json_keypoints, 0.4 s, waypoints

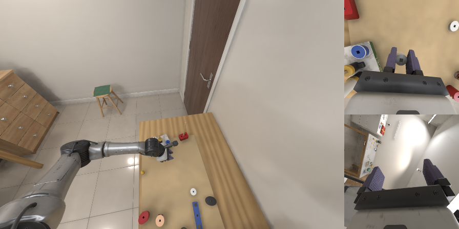R -157 -241 988, -85 49 -20, -41 -35 84, 94. L 449 152 112, 26 -46 -85, -87 -49 0, 25. Base. Head 25 51. Camera 229 32 833, 57 27 -78, 43 -90 0
{"right": {"points": [-55.4, -300.2, 1012.6, -133.9, -221.0, 940.4, -180.2, -261.4, 1036.4]}, "left": {"points": [418.6, 207.1, 213.7, 429.8, 140.6, 111.9, 468.9, 162.6, 111.8]}, "base": [0.0, 0.0, 0.000], "head": [0.441, 0.891]}

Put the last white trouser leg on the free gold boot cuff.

{"right": {"points": [-55.3, -300.2, 1012.5, -133.8, -221.0, 940.3, -180.1, -261.4, 1036.3]}, "left": {"points": [466.3, 308.7, 312.8, 499.2, 250.7, 211.1, 526.1, 280.0, 210.9]}, "base": [-0.1, -0.1, 0.000]}
